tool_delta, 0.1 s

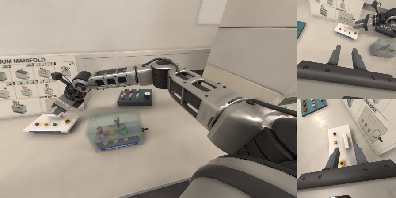R -392 297 332, -76 65 2, 2 0 100, 40. L -400 134 37, -14 62 77, 98 0 18, 32. Base. Head -35 36. Camera 393, 0 59 81, 100 0 0

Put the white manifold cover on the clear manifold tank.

R500501507501501500500 L500500500 B500500500
